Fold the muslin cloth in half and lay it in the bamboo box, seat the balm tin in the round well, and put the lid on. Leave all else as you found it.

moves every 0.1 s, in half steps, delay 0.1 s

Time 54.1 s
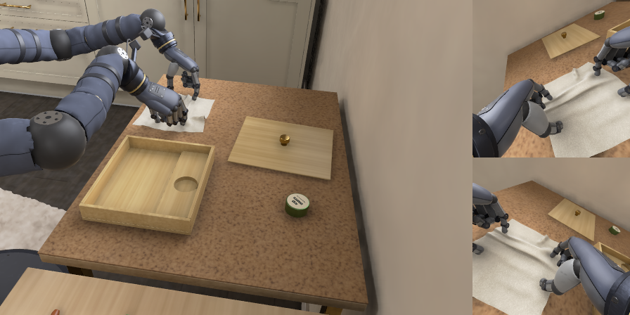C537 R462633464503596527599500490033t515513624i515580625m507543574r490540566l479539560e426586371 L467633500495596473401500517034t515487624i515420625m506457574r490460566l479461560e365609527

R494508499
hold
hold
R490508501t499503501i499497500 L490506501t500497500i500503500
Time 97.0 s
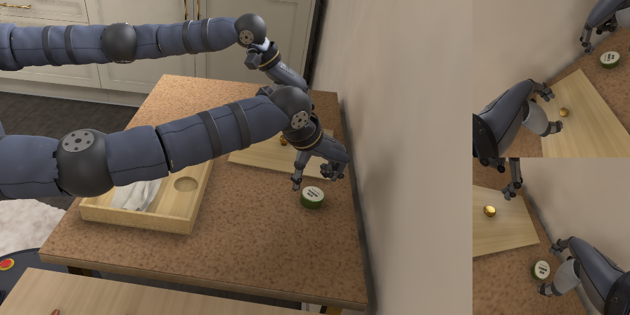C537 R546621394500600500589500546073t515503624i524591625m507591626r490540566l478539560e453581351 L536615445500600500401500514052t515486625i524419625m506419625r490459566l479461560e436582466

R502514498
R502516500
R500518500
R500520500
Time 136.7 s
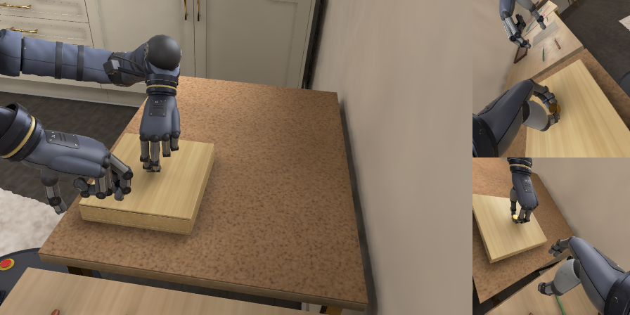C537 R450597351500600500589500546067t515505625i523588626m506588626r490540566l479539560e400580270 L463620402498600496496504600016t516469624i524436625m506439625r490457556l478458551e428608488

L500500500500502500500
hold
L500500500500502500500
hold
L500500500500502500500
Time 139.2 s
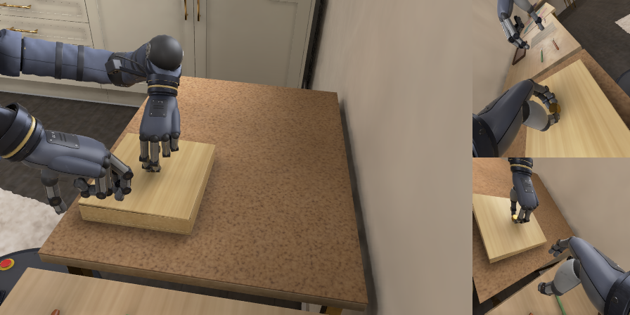C537 R450597351500600500589500546067t515505625i523588626m506588626r490540566l479539560e400580270 L463620403498600496499504600016t516469624i525437625m506439625r490457556l478458551e428608487

L500498500498502500500
hold
L498498500500502500500
hold
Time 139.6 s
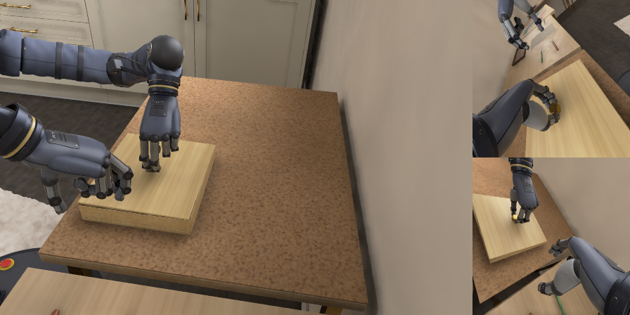C537 R450597351500600500589500546067t515505625i523588626m506588626r490540566l479539560e400579270 L463620403498600495500505600016t516469624i525437625m506439625r490457556l478458551e428609487

L500498500500502500500
hold
L500498500500502500500
hold
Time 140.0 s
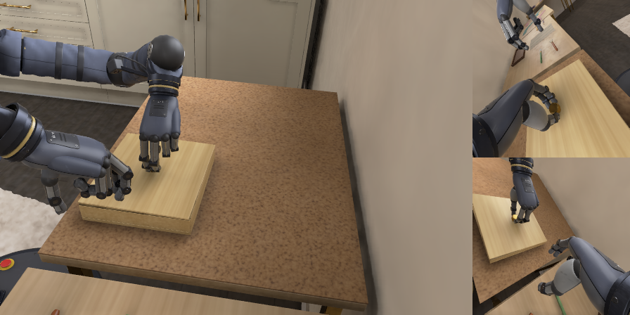C537 R450597351500600500589500546067t515505625i523588626m506588626r490540566l479539560e400579270 L463620403498600496501504600016t516469624i525437625m506439625r490457556l478458551e428608487

L498498500500502500500
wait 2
L500498500500500500500
Lt501476491m500507497
L500498500500498500500
hold
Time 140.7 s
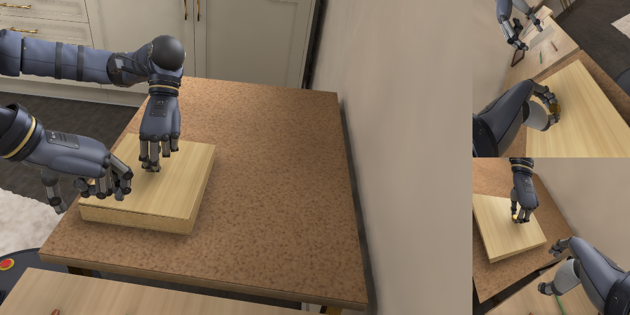C537 R450597351500600500589500546067t515505625i523588626m506588626r490540566l479539560e400580270 L463620402498600496501504600016t516469624i525437625m506439625r490457556l478458551e428608487

L498498500500498500500
hold
L500500500
L500500500500498500500
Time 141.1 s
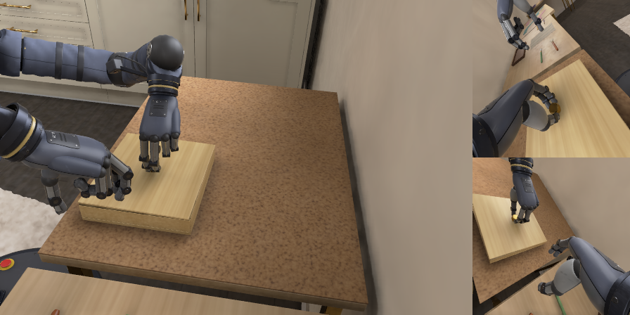C537 R450597351500600500589500546067t515505625i523588626m506588626r490540566l479539560e400580270 L463620402498600496500504600016t516469624i525437625m506439625r490457556l478458551e428608487

hold
L498500502
hold
L500500500
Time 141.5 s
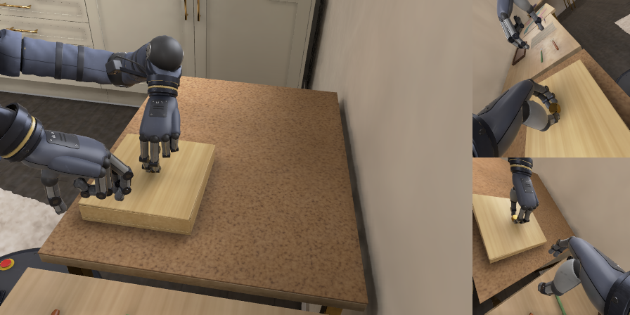C537 R450597351500600500589500546067t515505625i523588626m506588626r490540566l479539560e400579270 L463620403498600496499504600016t515469624i525437625m506439625r490457556l478458551e428609487

hold
L500502500
hold
L500504500
L500506500
hold
L500508500
Lt501476491i496517494
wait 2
L500508502500498500500t501488497i499509498m500504499
Lt501500500i501500500m500501500
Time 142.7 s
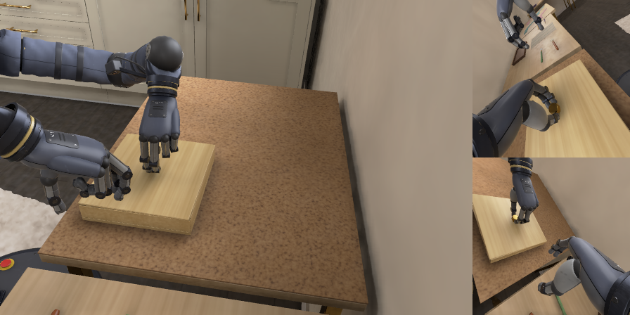C537 R450597351500600500589500546067t515505625i523588626m506588626r490540566l479539560e400580270 L463620402498600495499505600016t515469624i523437625m506439625r490457556l478458551e428609487

Lt500501500i501499500m500499500
Lt500502500i500497500m500497500
L500504502t500503500i500497500m500496500
Lt500508500i500492500m500492500r500501502l500501501
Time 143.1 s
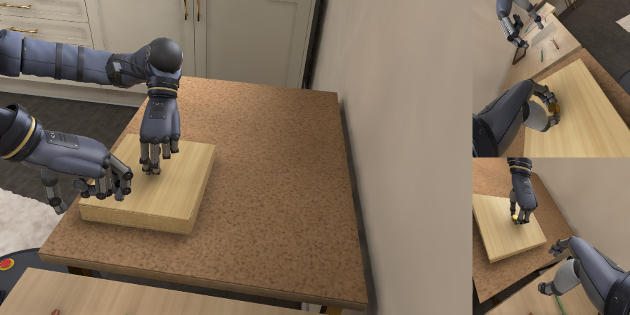C537 R450597351500600500589500546067t515505625i523588626m506588626r490540566l479539560e400580270 L463621403499600495498505600022t515472625i524433626m506436625r490457556l478458551e428609487

Lt500515500i500485500m500484500r501503503l500500503
Lt500521500i499479500m500478500r500502506l500501503
Lt500518500i499484500m500481500r500501504l501502506
Lr500500503
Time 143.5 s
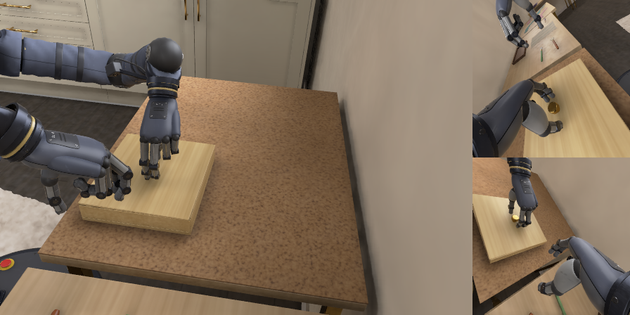C537 R450597351500600500589500546067t515505625i523588626m506588626r490540566l479539560e400580270 L463621403498600495498505600059t515490625i524415626m506417625r490460561l478459554e427609488

Lr500500502
Lr500500502l500500502
L500498500r500500502
Lr500500502
L500496498r500500502
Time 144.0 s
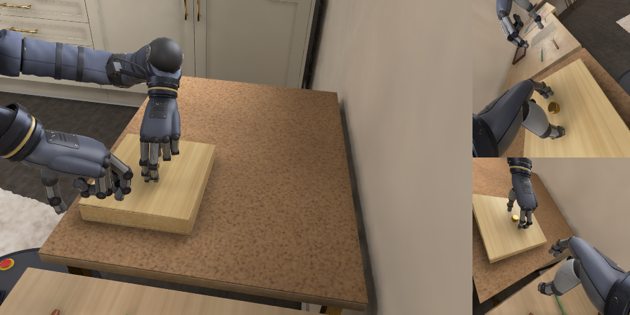C537 R450597351500600500589500546067t515505625i523588626m506588626r490540566l479539560e400579270 L463621403498600495498505600073t515497625i524410626m506410625r490460564l478461559e427609488

hold
L500498500
L500498500
hold
L500498500
L500496500
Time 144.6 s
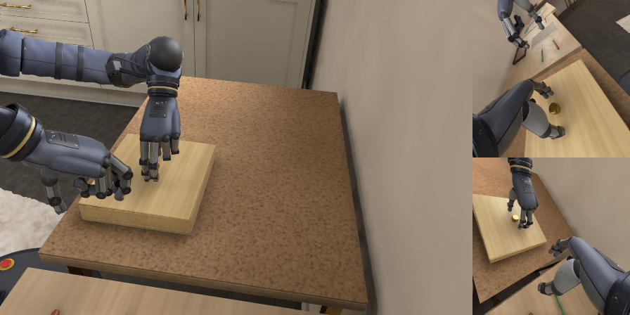C537 R450597351500600500589500546067t515505625i523588626m506588626r490540566l479539560e400579270 L463620402498600495498505600073t515497625i524410626m506410625r490460566l478461559e428609487

L498494502
L498486502
L500474502
L500462502
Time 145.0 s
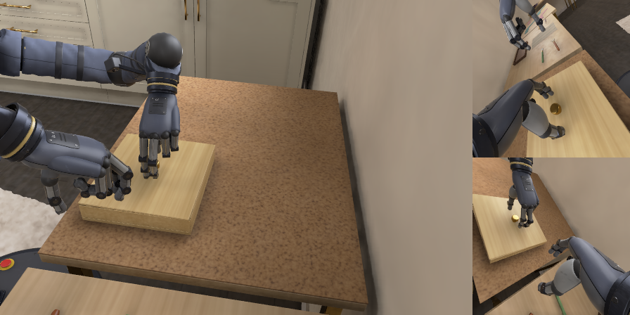C537 R450597351500600500589500546067t515505625i523588626m506588626r490540566l479539560e400580270 L463618403498600495498505600073t515497625i524410626m506410625r490460566l478461559e428608487

L500456502
L501456504
L501462504500496500500
L501468510502486500500
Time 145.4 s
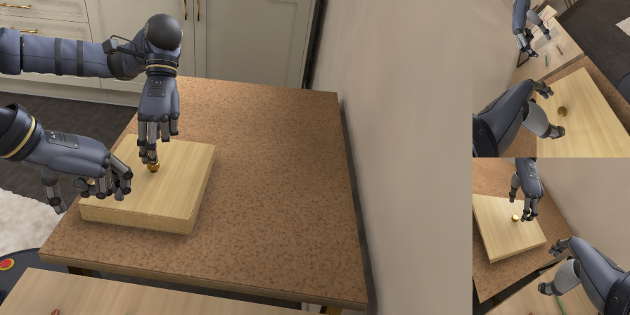C537 R450597351500600500589500546067t515505625i523588626m506588626r490540566l479539560e400579270 L463609403499600495498505600073t515497625i524410626m506410625r490460566l478461559e430603486

L500472516502478500500
L501474526502472500500
L504476534502470502500e488480536
L505478542502470500500
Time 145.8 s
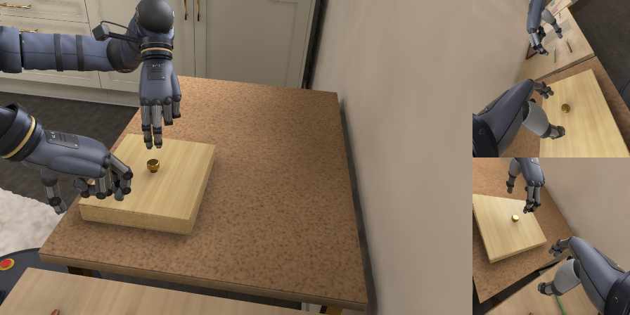C537 R450597351500600500589500546067t515505625i523588626m506588626r490540566l479539560e400580270 L464603408499600497480503598073t515497625i524410626m506410625r490460566l478461559e429599490

L506480550502470500500
L507482556502472500500
L508482561502474500500
L506484564502474500500
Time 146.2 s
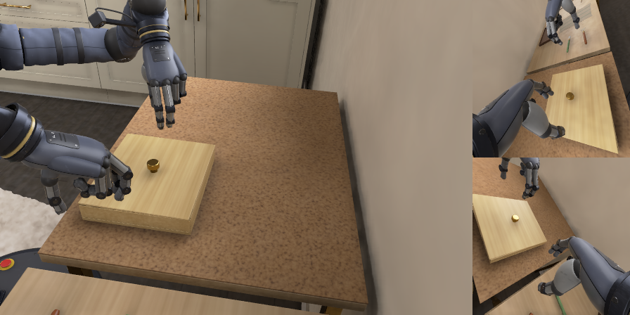C537 R450597351500600500589500546067t515505625i523588626m506588626r490540566l479539560e400579270 L465598419500600498458502591073t515497625i524410626m506409625r490460566l478461559e425595499

L506486566502474500500
L506488566502476502500
L508488565500478502500
L508490563502480500500
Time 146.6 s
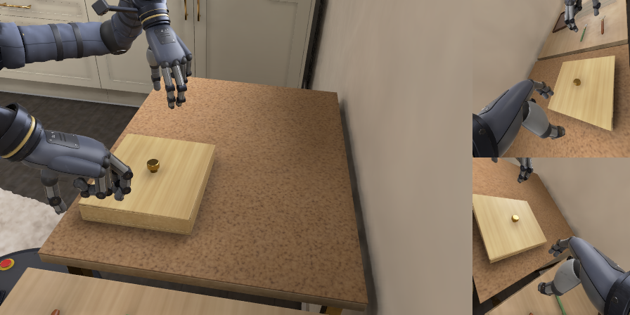C537 R450597351500600500589500546067t515505625i523588626m506588626r490540566l479539560e400579270 L467595434500600499442501581073t515497625i524410626m506410625r490460566l478461559e420594508

L508494560502482500500
L507496556502484500500
L506498550502486500500
L503498542500488500500
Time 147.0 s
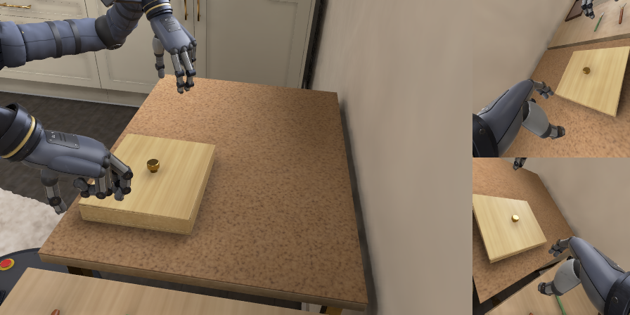C537 R450597351500600500589500546067t515505625i523588626m506588626r490540566l479539560e400579270 L468594447500600500431500572073t515497625i524410626m506410625r490460566l478461559e414593515

L502498534500490500500
L503498524502494500500
hold
hold
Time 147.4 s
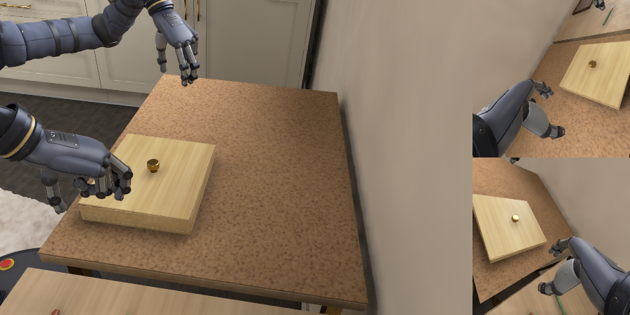C537 R450597351500600500589500546067t515505625i523588626m506588626r490540566l479539560e400579270 L469594454500600500427500568073t515497625i524410626m506410625r490460566l478461559e410593518

L500500500
hold
hold
hold
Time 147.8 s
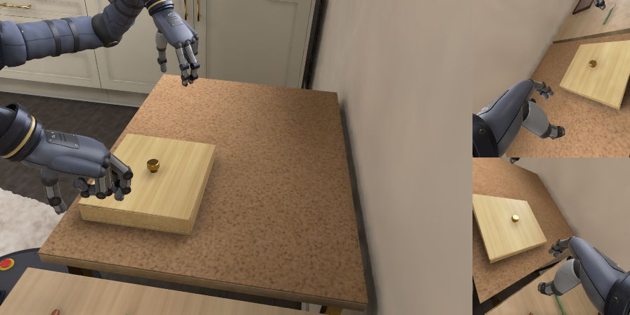C537 R450597351500600500589500546067t515505625i523588626m506588626r490540566l479539560e400579270 L469594454500600500427500568073t515497625i524410626m506410625r490460566l478461559e410593519

hold
hold
hold
hold
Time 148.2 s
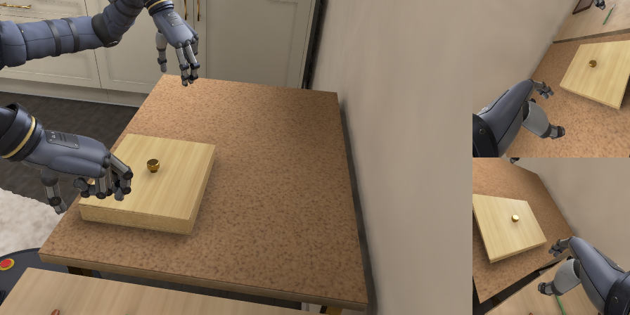C537 R450597351500600500589500546067t515505625i523588626m506588626r490540566l479539560e400579270 L469594454500600500427500568073t515497625i524410626m506410625r490460566l478461559e410593519

done
